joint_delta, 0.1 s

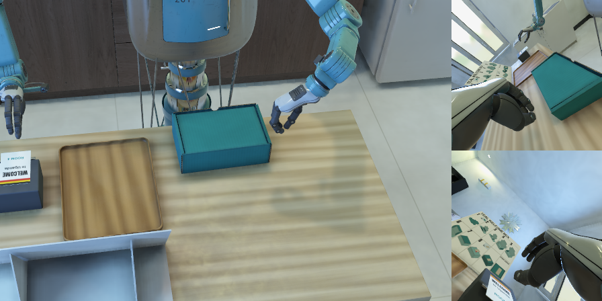R joints 18 91 -73 99 97 70 -10, 424 -529 950, 86 -5 -50, 50 -2 86, 31, tips 15 24 125, 21 70 125, 4 70 125. L joints 63 30 -43 76 86 -82 -52, 545 149 963, 0 -5 -100, -12 99 -5, 2, tips 16 -39 123, 21 -55 124, 4 -58 125. Torso joints 324. Base. Camera 1735 -355 2222, -66 19 -73, 23 97 5

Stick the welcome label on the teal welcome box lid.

R500499500501502500497500t500500500i500500500m500500500 L500500500500500500501510t499506502i500495501m500498500 B500500500
